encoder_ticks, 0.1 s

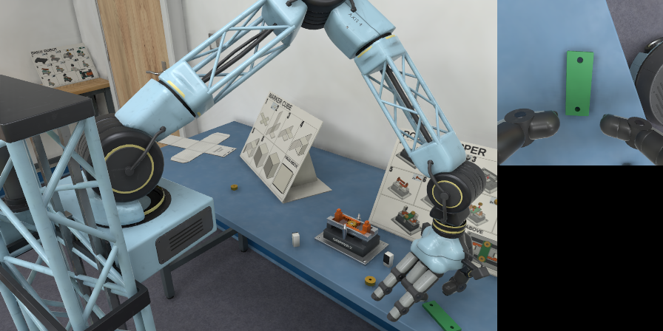R joints 21 57 -40 108 58 39 117, 455 -487 45, 0 0 -100, -82 57 0, 40, tips 0 -33 158, 30 125 157, 0 30 160, -30 124 157. Torso joints 580. Base. Camera -289 -628 717, 67 60 -44, 64 -77 -6
2282,2692,1594,3275,2713,2493,3383,40,0,-33,158,30,125,157,0,30,160,-30,124,157,580,0,0,2048

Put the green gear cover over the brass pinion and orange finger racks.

2291,2716,1605,3268,2738,2482,3366,40,0,-33,158,30,124,157,0,31,160,-30,125,157,580,0,0,2048
